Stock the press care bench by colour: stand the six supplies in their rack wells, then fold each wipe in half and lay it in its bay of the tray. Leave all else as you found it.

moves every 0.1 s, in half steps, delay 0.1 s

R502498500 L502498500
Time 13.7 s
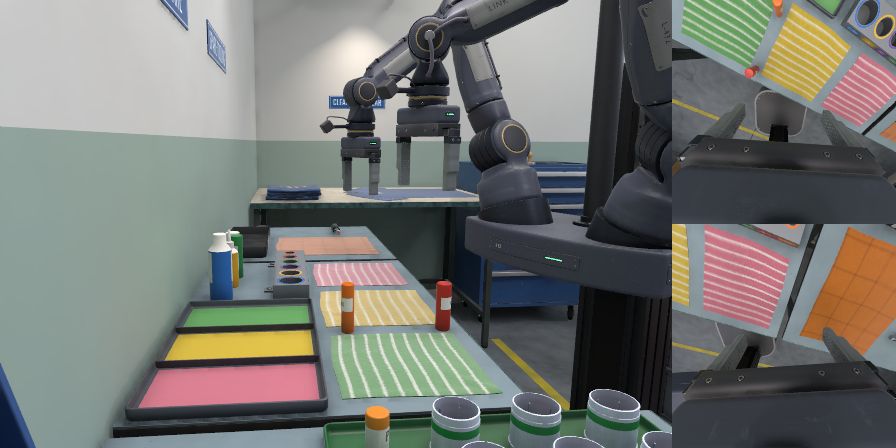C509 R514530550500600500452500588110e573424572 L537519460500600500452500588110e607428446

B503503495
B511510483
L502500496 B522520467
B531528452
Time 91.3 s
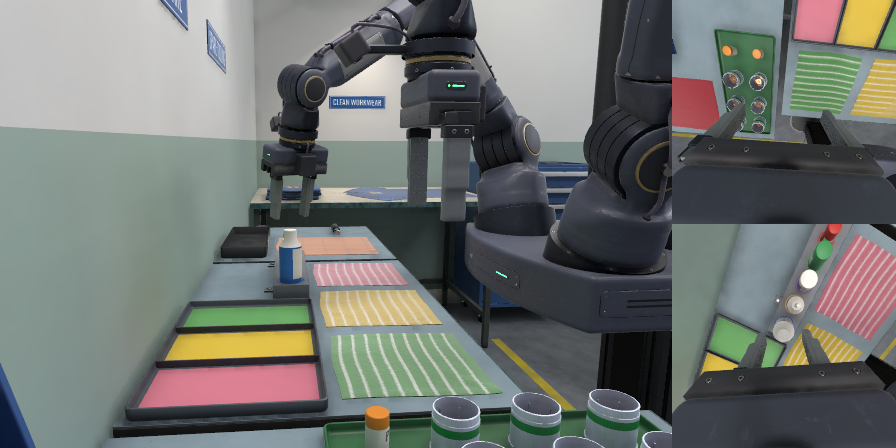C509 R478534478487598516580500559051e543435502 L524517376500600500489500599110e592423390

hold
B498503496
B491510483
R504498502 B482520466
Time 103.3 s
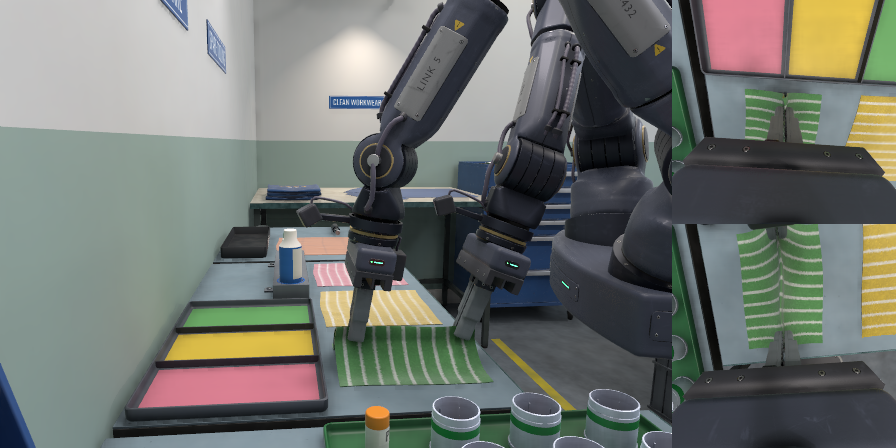C509 R540563408465594497493501600002e588446449 L506563407484599499493500600002e553439396

R502464500 L502466500
R500464502e496484526 L502464500
R500464502 L502464500
R502466502 L502464502
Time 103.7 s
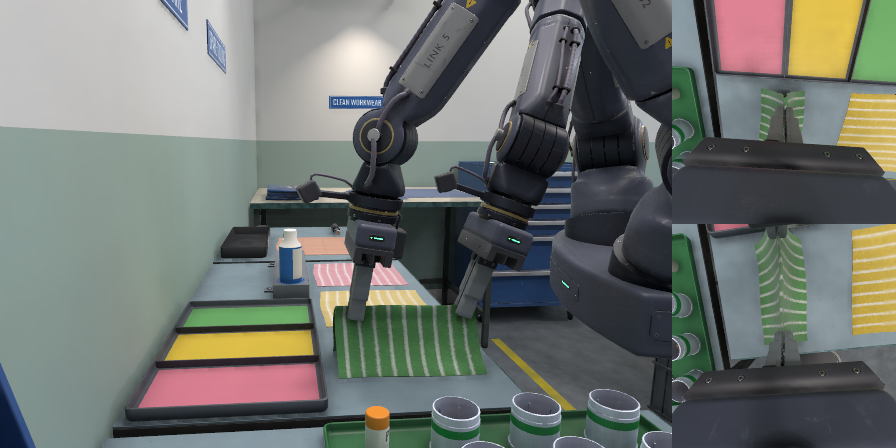C509 R541555408465594497493501600002e589442453 L506556407484599499493500600002e558435394

R502466502 L502464502
R502466502 L502464502
R502464502 L500464502
R502470502 L500468502
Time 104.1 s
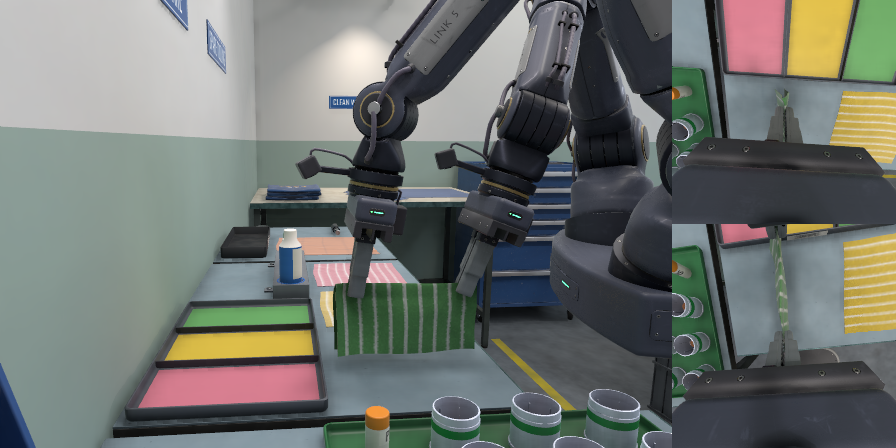C509 R541548409465594497493501600002e590438458 L505548407484599499493500600002e563431392

R502476502 L502476502
R502482502 L502482500
R502486502 L500486500
R502492502
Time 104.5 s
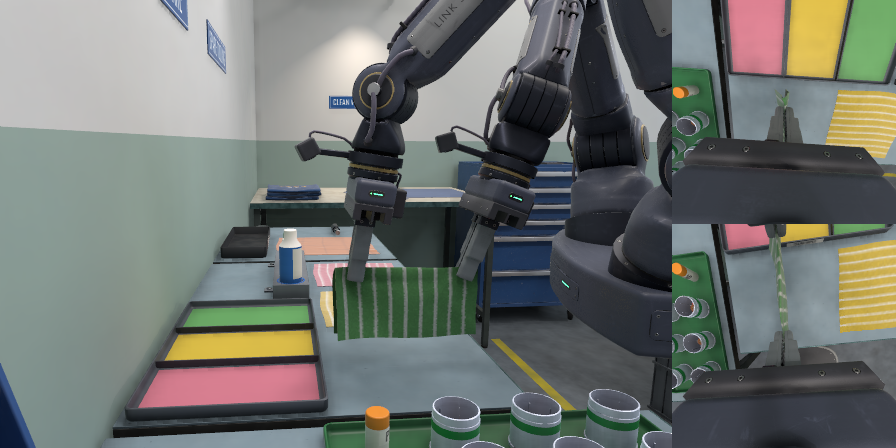C509 R540543409465594497493501600002e591436461 L505543407484599499493500600002e566429390

hold
L502498502
hold
hold
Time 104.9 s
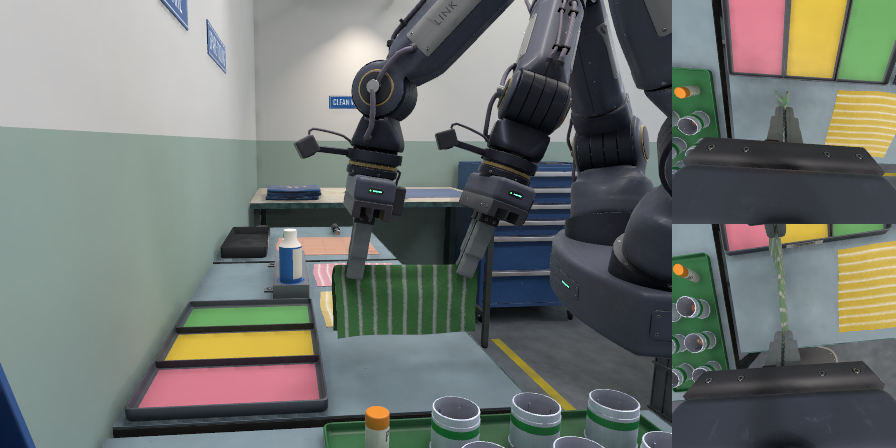C509 R540543409465594497493501600002e591436461 L505543407484599499493500600002e567429390

hold
hold
hold
hold
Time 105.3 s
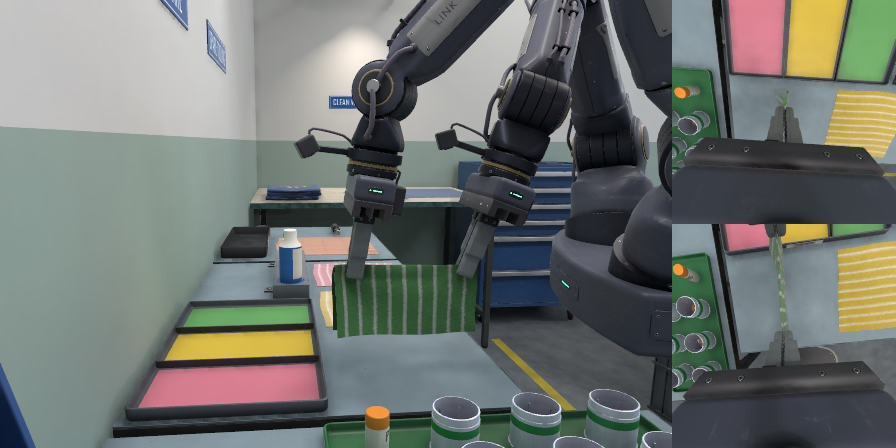C509 R540543409465594497493501600002e591436461 L505543407484599499493500600002e567429390

hold
hold
B506500497
B520499492
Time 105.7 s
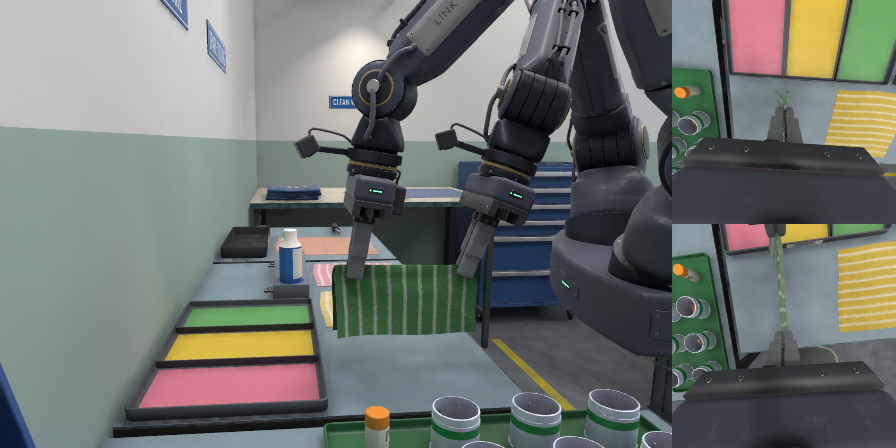C509 R540543409465594497493501600002e591436461 L505543407484599499493500600002e567429390

B535498486
B543497482
B542497482
B533498486
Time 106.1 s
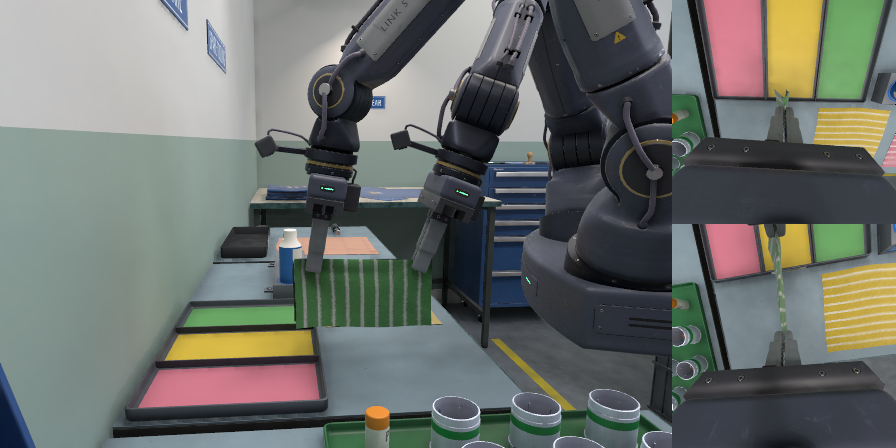C509 R524543418465594498497501600002e579436466 L489543417484599500497500600002e552429396

B517499493
hold
hold
hold
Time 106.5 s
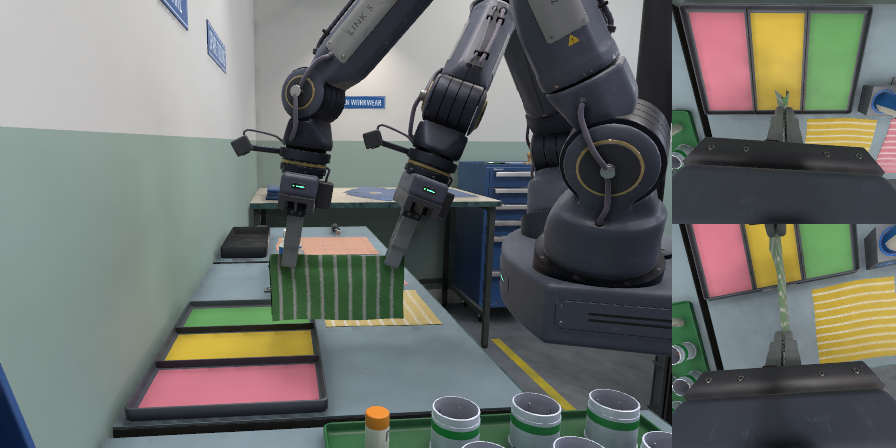C509 R519543421465594499499501600002e572436470 L483543421484599500499500600002e543429401

hold
hold
hold
hold
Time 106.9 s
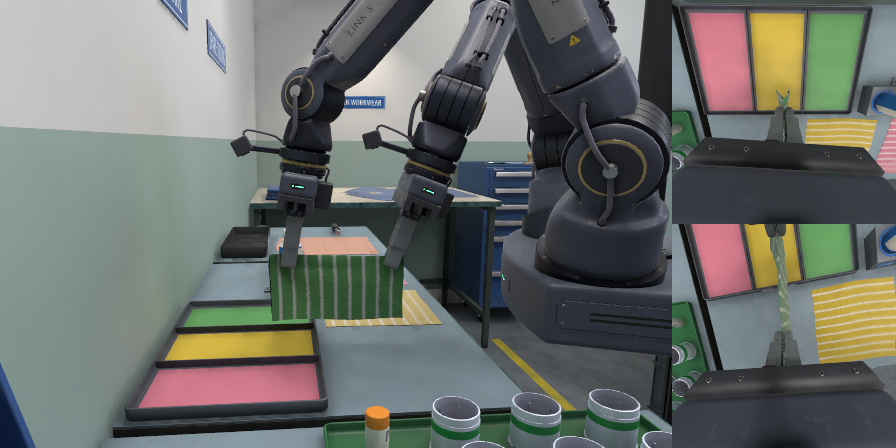C509 R518543422465594499499501600002e572436470 L483543422484599500499500600002e543429401

hold
hold
hold
hold
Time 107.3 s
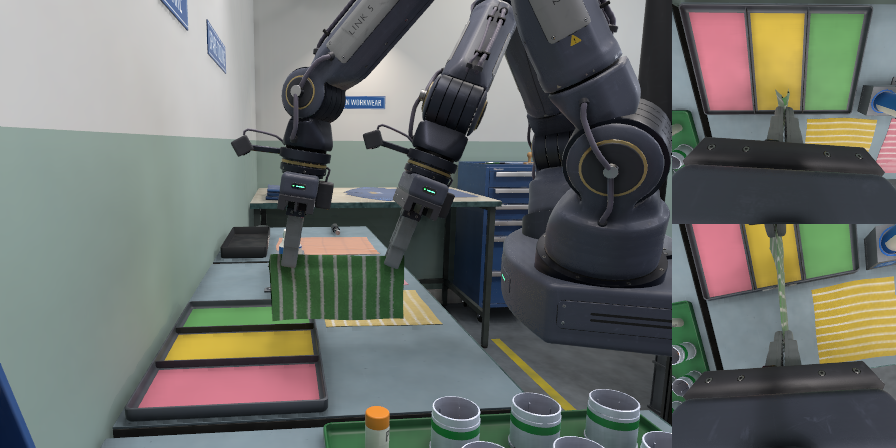C509 R518543421465594499499501600002e572436470 L483543422484599500499500600002e543429401

hold
hold
hold
hold
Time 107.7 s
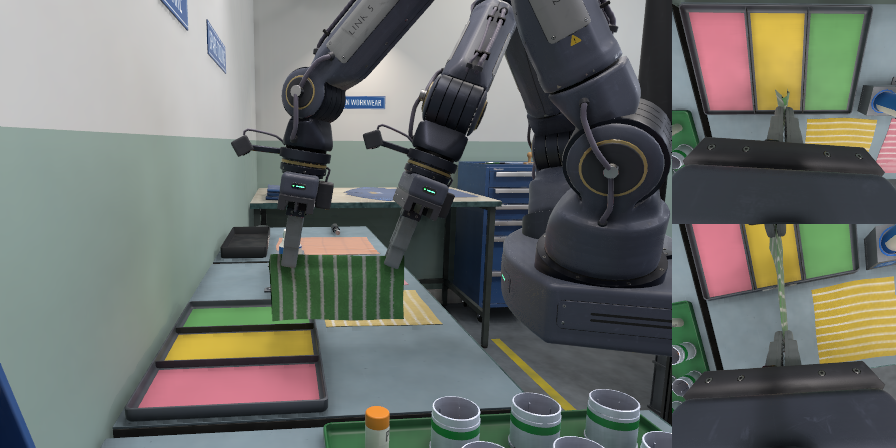C509 R518543421465594499499501600002e572436470 L483543422484599500499500600002e543429401

hold
hold
hold
R496498506 L498498506
R490500512502500500500 L492496512502500500500
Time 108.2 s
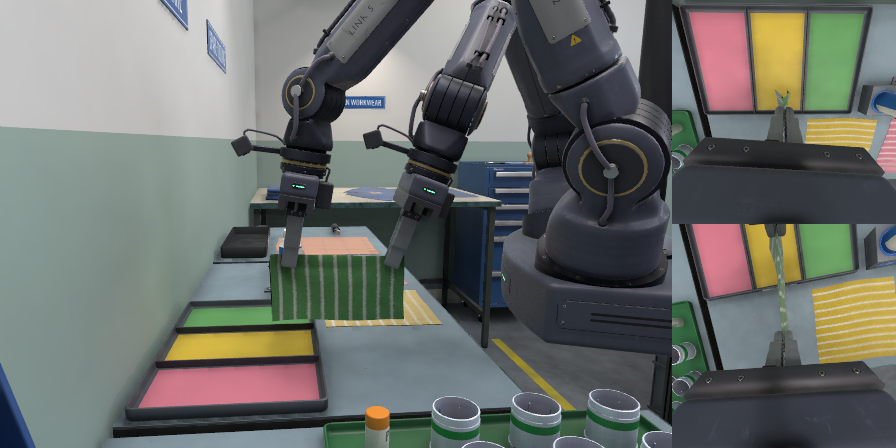C509 R518543421465594499499501600002e572436470 L483543422484599500499500600002e543429401

R484500520504498500500 L484496518504498500500
R480498524506498500500 L478498522506498500500
R472498530506498502500 L472498528506498500500
R466500536508496502500 L466498534508496502500
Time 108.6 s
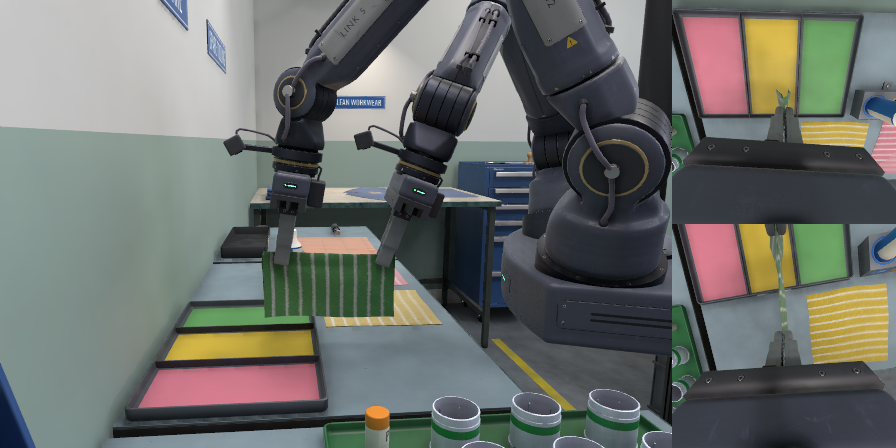C509 R515543425465594501498498600002e570436472 L479543425485599503498497600002e541431402

R464500538508496500500 L464498536508496502500
R464498538508498500500 L464498534508496502500
R464498538508498500500 L464498534508498500500
R466496538508496500500 L464498534510498500500
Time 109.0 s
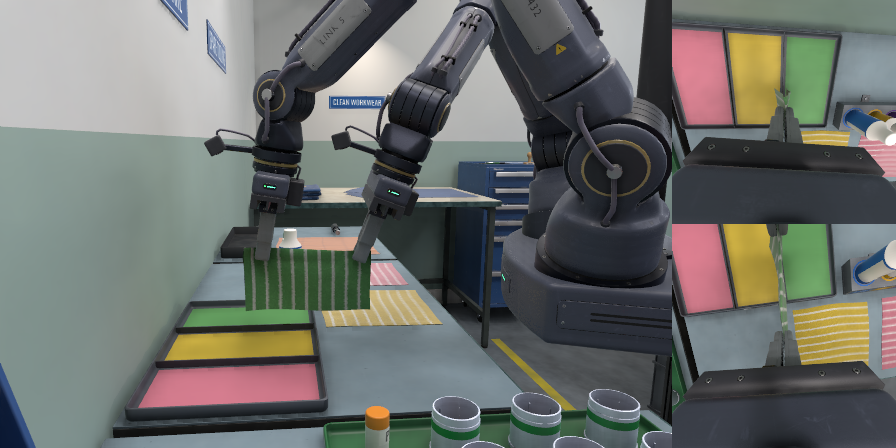C509 R506543432465593506495492600002e566438475 L471543432484598508495492600002e536434404

R464496538508496502500 L462498534510496502500
R464496538508498502500 L464498534508496502500
R464496538510498500500 L464496536508496502500
R466498538508496500500 L464498536508496502500
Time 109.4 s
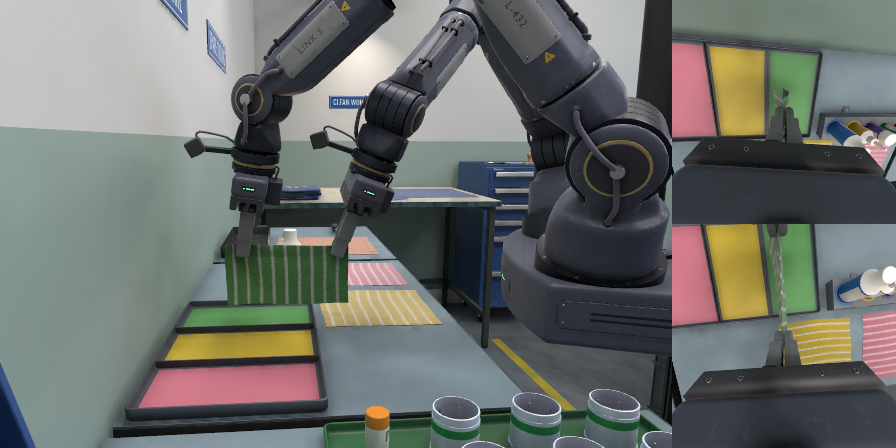C509 R498543440464593510493486599002e563439478 L463543439483598513493485599002e530438406

R464498538508496502500 L464498536508498500500
R464498540508496502500 L466498536510498500500
R464500542510498500500 L468500536510496502500
R468504546512498500500 L470504538510496502500
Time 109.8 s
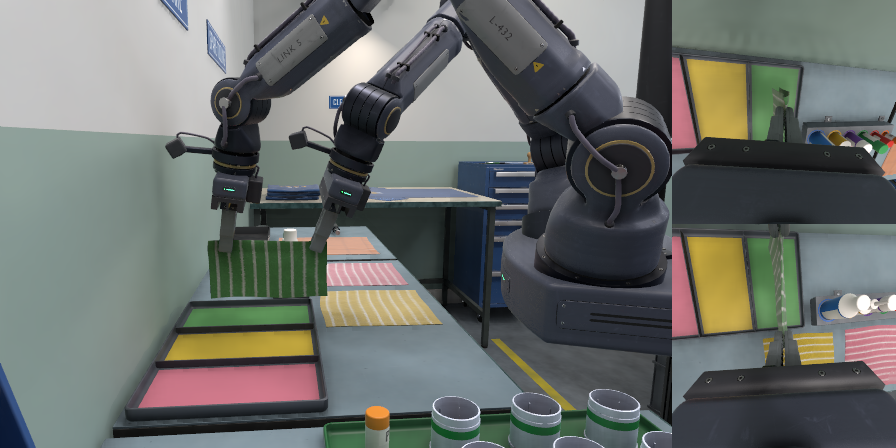C509 R489543448463592515490480598002e559442480 L454542446483597519491479597002e525443409

R472506544512498502500 L472508540512498502500
R476510544512498502500 L474510542512500502500
R484510538512498502500 L480510540512500502500
R490510534510500502500 L488508532510500502500
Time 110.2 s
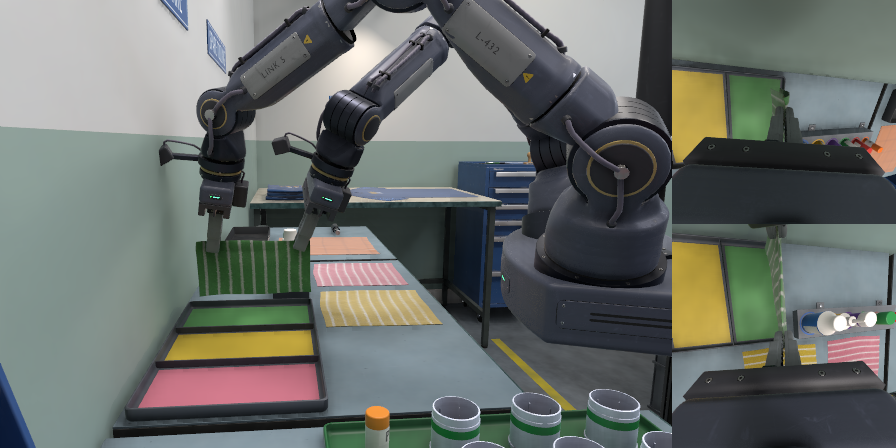C509 R483544457463590522489472595002e556445481 L448544454482595526490471595002e520449411

R494508526508500500500 L494506524508500502500
R496506520506500500500 L496504518506500500500
R500504510
R502502504 L502500504
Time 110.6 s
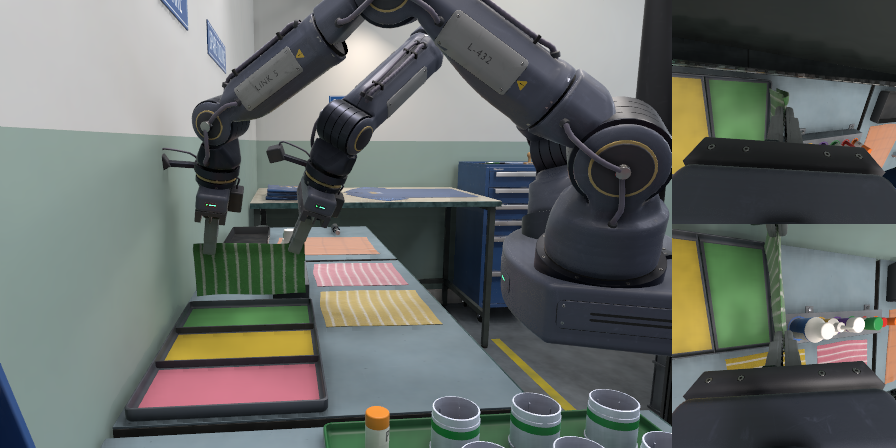C509 R480546463462589527489466594002e555446481 L445546460481593532490466593002e517453411

hold
hold
hold
hold
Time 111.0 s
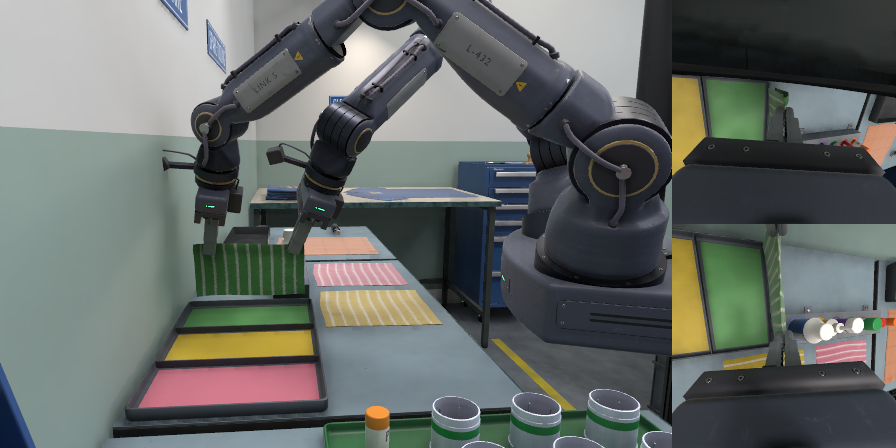C509 R480547463462588528489466593002e555446480 L445547460481593532490465593002e517453411

hold
hold
hold
hold
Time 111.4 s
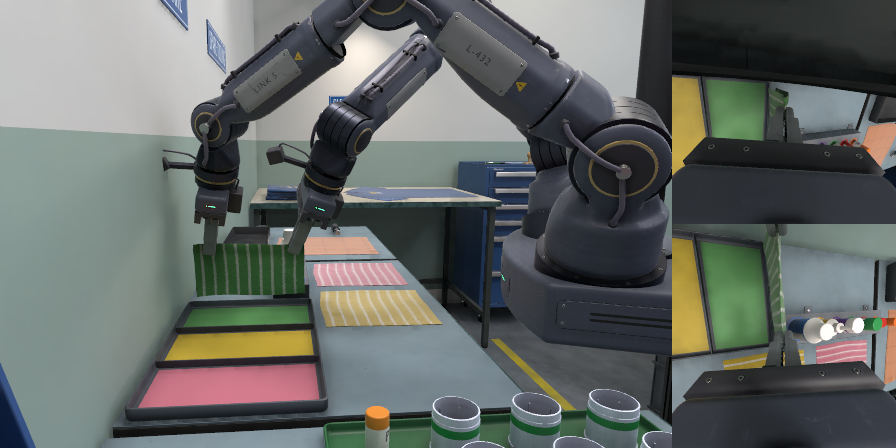C509 R480547463462588528489466593002e555446480 L445547460481593532490465593002e517453411

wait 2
R502498502 L500498502
R500500506 L500500504500498500500
R500502510500498500500 L500504506
R500506510 L500506508500498502500
R500508508 L500508506
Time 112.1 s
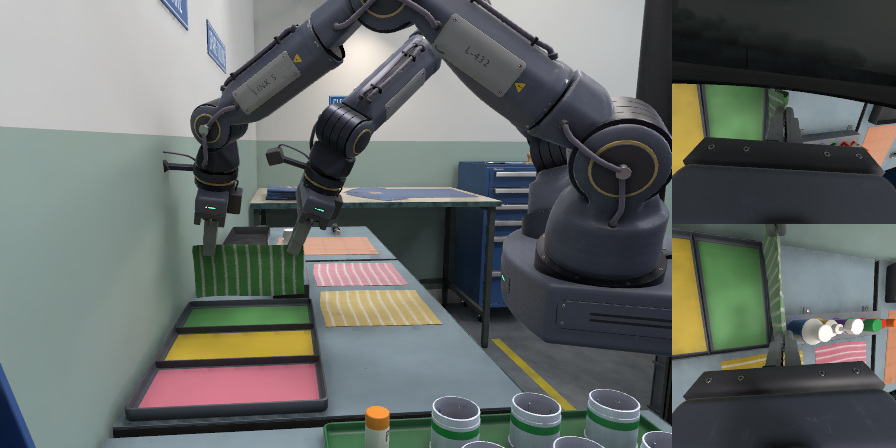C509 R480547465462588527488466593002e554446481 L445547461481593532489465593002e517454412

R500512506 L500512504
R500514500 L500512498
R500514494 L502512492
R502508486502498500500 L504508486502500500500
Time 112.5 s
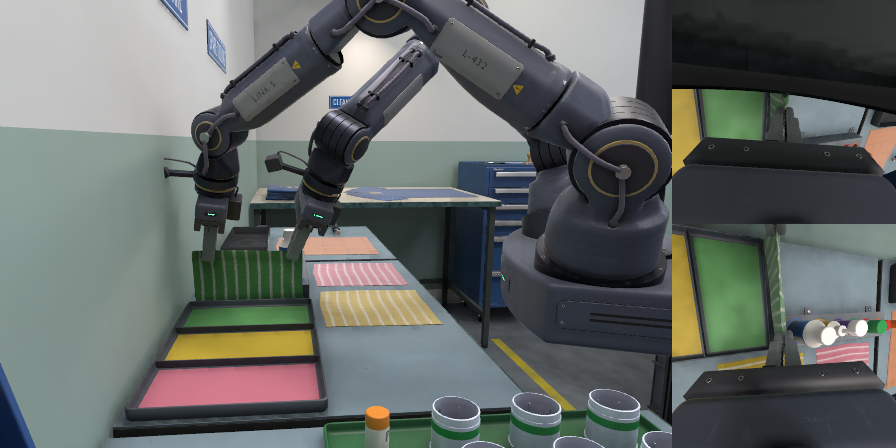C509 R479550465462589527488466593002e553448481 L444550461480593532489465593002e516455413

R504504482 L504506480
R506504478502500502500 L504504480
R506506480 L504504482502500500500
R504506480502500500500 L504506480
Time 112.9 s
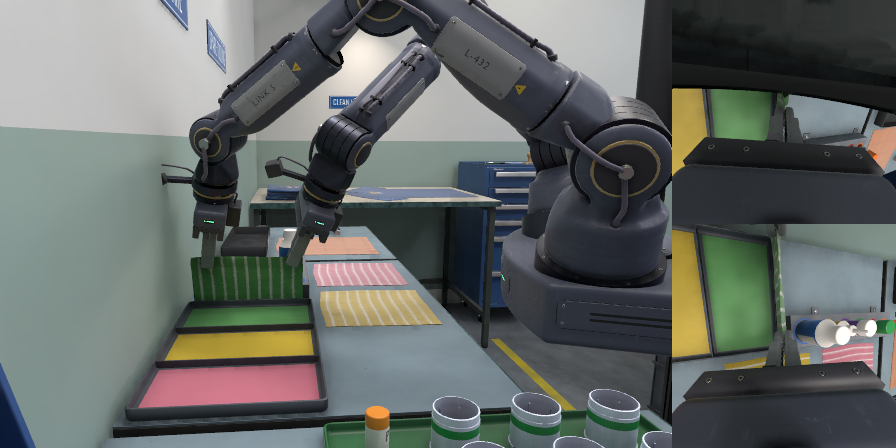C509 R480552461462588528488465593002e553449478 L445552457481592533489464593002e516455410

R504508482502500500500 L504508480
R506512482502500500500 L504512482502500500500
R504514486502500500500 L502514484
R502516486504500500500e490520490 L502516486504500502500
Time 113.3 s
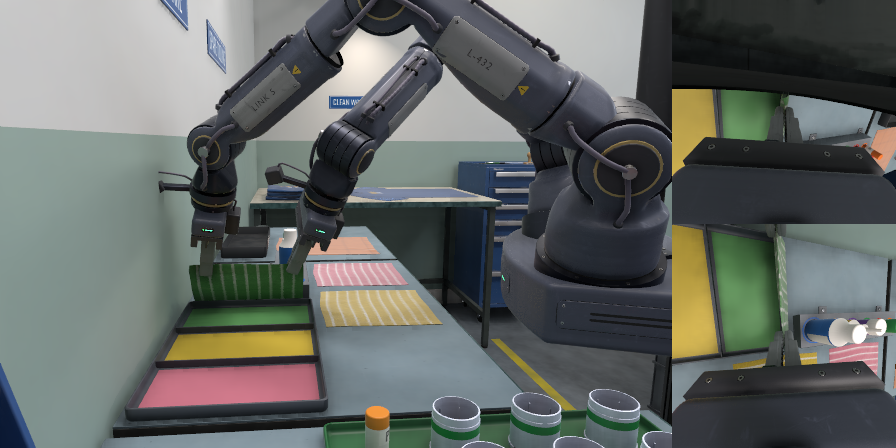C509 R480554457462588529488464592002e552452474 L445554453481592534488463592002e515455406

R502518488e490520488 L502516486
R504516486e494518484 L504514486
R504516486502500502500e494516482 L504516486502500500500
R504516486504500502500 L504516486504500500500
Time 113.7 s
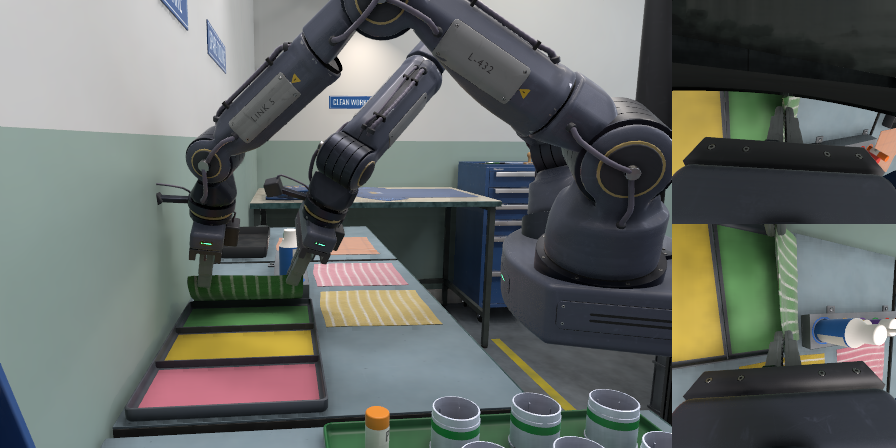C509 R480558454462587531488462592002e551455471 L445558450480591536489462592002e514457403

R504518484 L504516486
R504516484502500500500 L504516484502500500500
R506518484502500500500 L506516486502500500500
R504516484502500500500 L504516486504500500500
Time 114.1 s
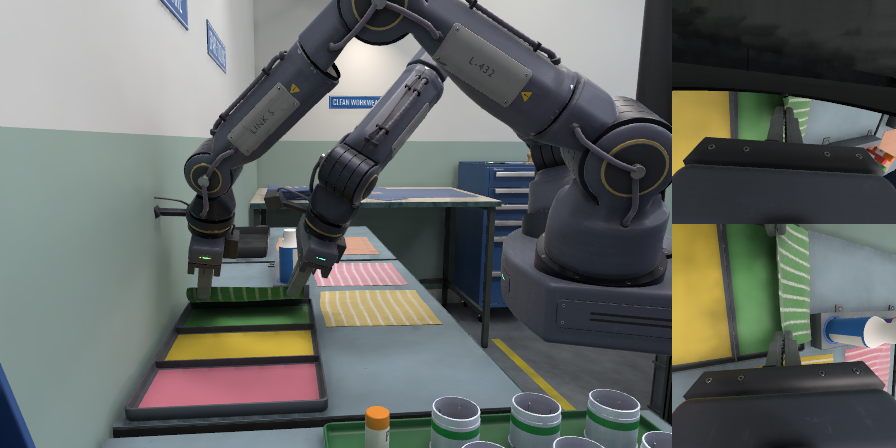C509 R481562450461586533488460591002e550459467 L446562446480590538489460591002e513459399

R504514486504500500500 L504516486
R504512486 L504516484
R504512484 L504512486502498502500
R504510486 L504508486
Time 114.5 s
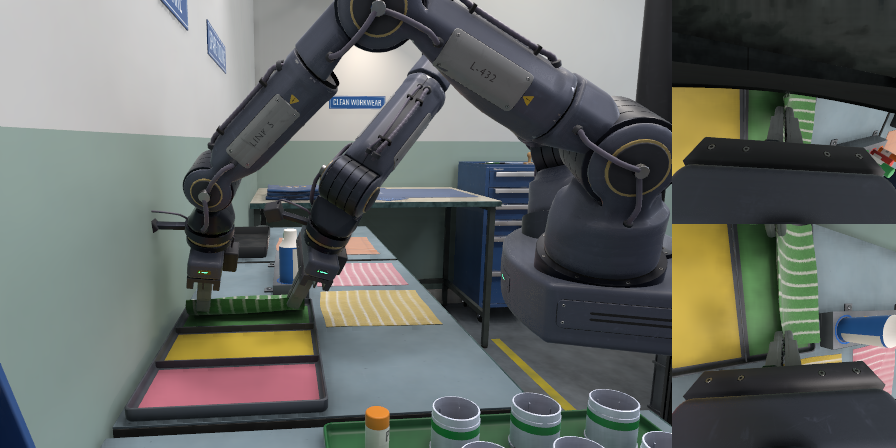C509 R481566447461586534488459590002e550463463 L446566443480590539488458590002e512461396

R504508486 L504506486
R504504488 L504506486
R504500490 L504502490
R504500494 L504500494
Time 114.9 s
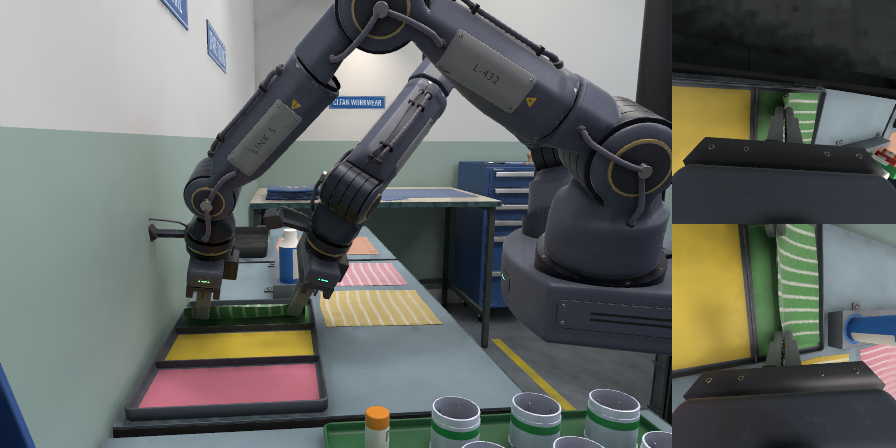C509 R482568444461586534489459590002e550465461 L446568440479589540488457590002e512462393

R502500496 L502500494
R502500498
hold
hold
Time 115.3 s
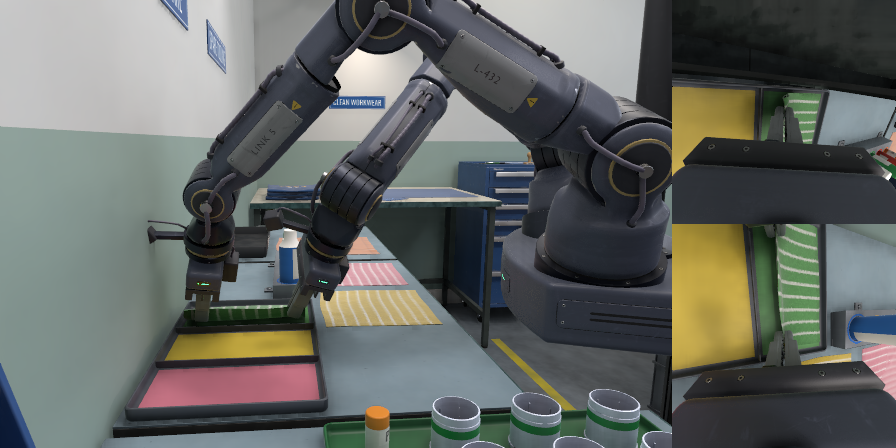C509 R482568442461586534488459590002e550466460 L447568439479589540488457590002e512462392

hold
R502498500502500500500 L502498498
R502498496 L502498496
hold
R502498500500500500515 L504496500500502500514
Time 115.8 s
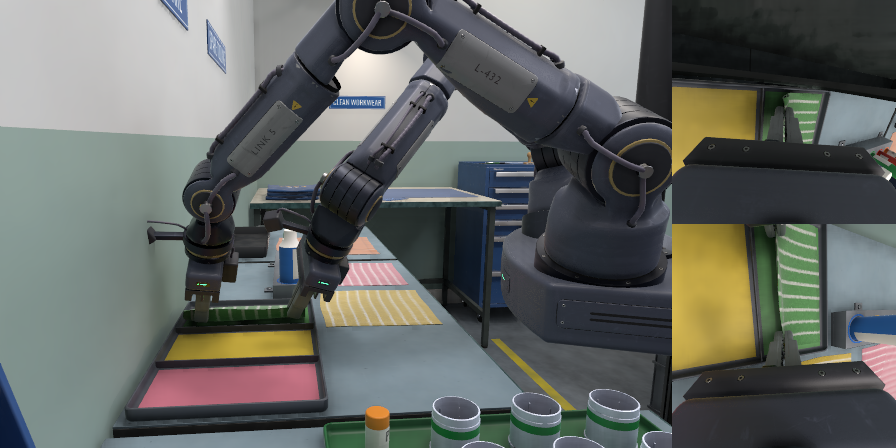C509 R482568442461585535488458590002e550466460 L447568438479589540488457590002e512462392

R502498502500500500514
L502498500500500500500
hold
hold
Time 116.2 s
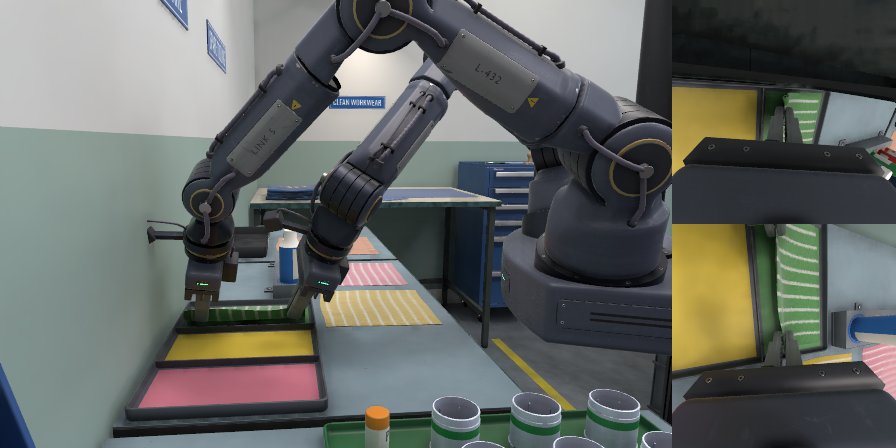C509 R482568442462586535488458590011e550466460 L447568438480589540489457590002e512462391

L502498502
hold
hold
hold
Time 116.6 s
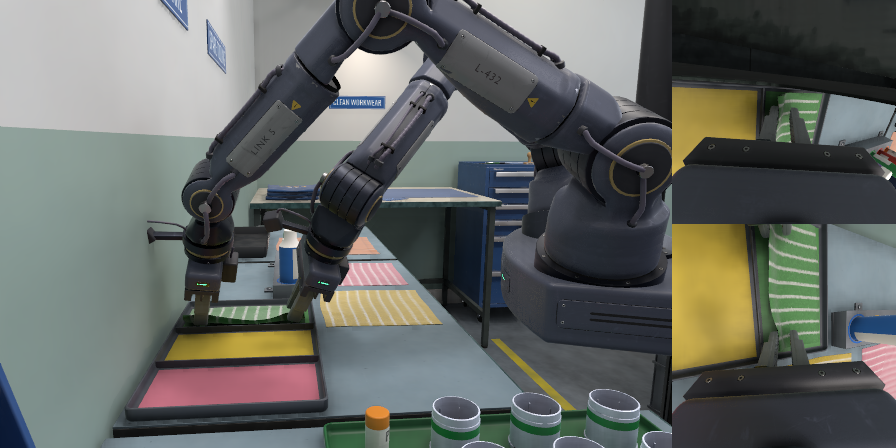C509 R482568442462585535488458590016e550466460 L447568438480589540488457590016e512462392

hold
R502496500 L502494500
R502494498 L504492498
R502490494 L504490496
R504488492 L502488494
R504484490 L502484490
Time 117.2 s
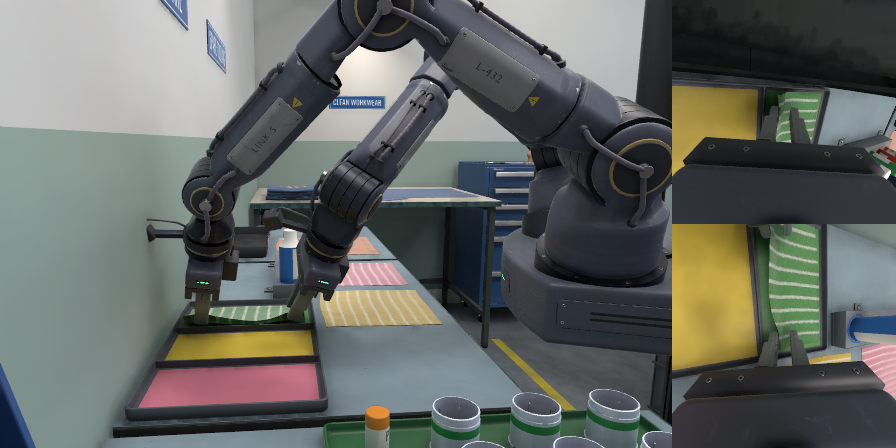C509 R482567441462585535488458590016e550466459 L447567437480589540488457590016e512462391

R504480490 L504480488
R504476490498500500500 L506476490498500500500
R508472490494500500500 L508472492496500500500
R514466494490500500500 L512464496490500500500
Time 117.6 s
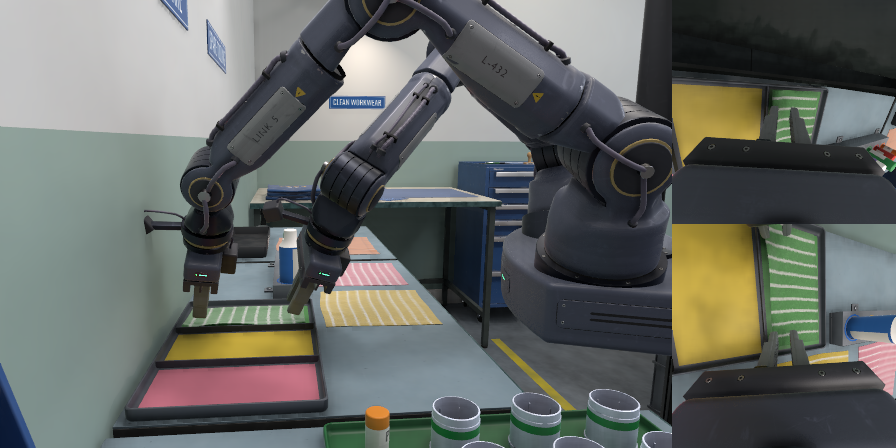C509 R482563439462586535488458590016e551464459 L447563435480590540488458590016e514459390

R518464496486500500500 L516462498484502498500
R520462500482502498500 L518460502482502498500
R520462502480502498500 L520462502480502498500
R518466502482502498500 L518468502482502498500
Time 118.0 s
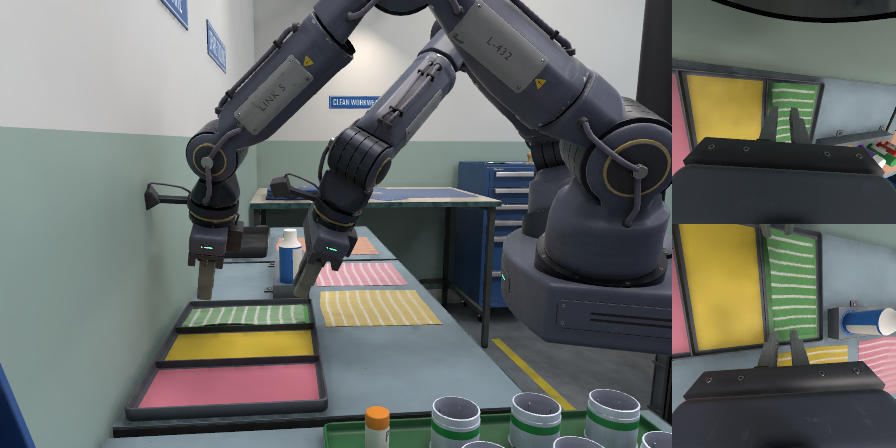C509 R485556438462589526489468594016e553456465 L450556434481593531489467594016e518451395

R516470500486502498500 L514472504486502498500
R512480500490502500500 L512480502490500498500
R508486500492500500500 L508484500492500500500
hold
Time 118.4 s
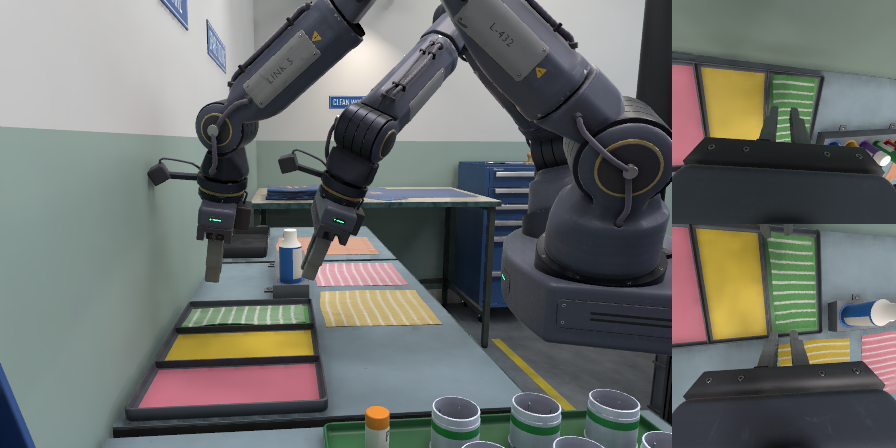C509 R488550438464592517489478597016e555449471 L453550435483596521489477597016e522446401

R504496502
L502498500
hold
R502500502 L502498502
R502508502e496514504 L502508502e498514502
